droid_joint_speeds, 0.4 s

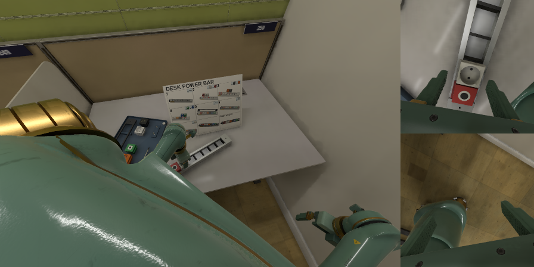R joints 5 -1 14 104 131 131 118, 358 -311 801, 0 0 -100, 0 -100 0, 110. L joints -15 1 5 126 55 -137 29, 255 271 823, 0 0 -100, -32 -95 0, 66. Torso joints 399. Base. Head 37 56. Camera 103 43 1424, 45 34 -83, 61 -80 0

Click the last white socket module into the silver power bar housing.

[0.00, 0.00, 0.00, 0.00, 0.00, 0.00, 0.00, 0.00, 0.18, 0.00, 0.74, -0.04, 0.47, -0.37, 0.12, 0.40, 0.000, 0.000, 0.000, 0.000, 0.00, 0.00]
